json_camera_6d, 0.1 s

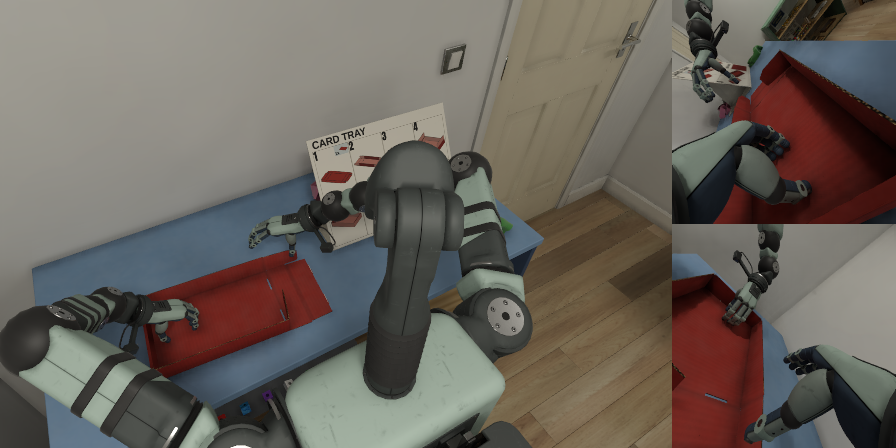R -155 60 1083, -38 66 65, -93 -25 -28, 81, tips 13 -10 103, 18 89 104, 3 90 105, -11 91 102. L -356 247 1020, 1 70 72, -82 42 -39, 48, tips 13 -9 104, 18 -70 105, 3 -69 105, -11 -70 102. Base. Camera 911, 0 -71 -71
{"right": {"position": [-0.155, 0.060, 1.083], "rotation": [0.024, 0.707, -0.707, -0.925, -0.253, -0.283], "gripper": 0.081, "thumb": [0.013, -0.010, 0.103], "index": [0.018, 0.089, 0.104], "middle": [0.003, 0.090, 0.105], "ring": [-0.011, 0.091, 0.102]}, "left": {"position": [-0.356, 0.247, 1.020], "rotation": [0.571, 0.585, -0.577, -0.821, 0.416, -0.391], "gripper": 0.048, "thumb": [0.013, -0.009, 0.104], "index": [0.018, -0.070, 0.105], "middle": [0.003, -0.069, 0.105], "ring": [-0.011, -0.070, 0.102]}, "base": [0.000, 0.000, 0.000]}

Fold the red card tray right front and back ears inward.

{"right": {"position": [-0.177, 0.039, 1.105], "rotation": [-0.011, 0.706, -0.708, -0.926, -0.275, -0.260], "gripper": 0.081, "thumb": [0.012, -0.011, 0.103], "index": [0.018, 0.089, 0.104], "middle": [0.003, 0.090, 0.105], "ring": [-0.011, 0.091, 0.102]}, "left": {"position": [-0.355, 0.251, 1.025], "rotation": [0.568, 0.585, -0.580, -0.823, 0.424, -0.378], "gripper": 0.034, "thumb": [0.009, -0.015, 0.104], "index": [0.018, -0.070, 0.105], "middle": [0.003, -0.069, 0.105], "ring": [-0.010, -0.071, 0.102]}, "base": [0.000, 0.000, 0.000]}
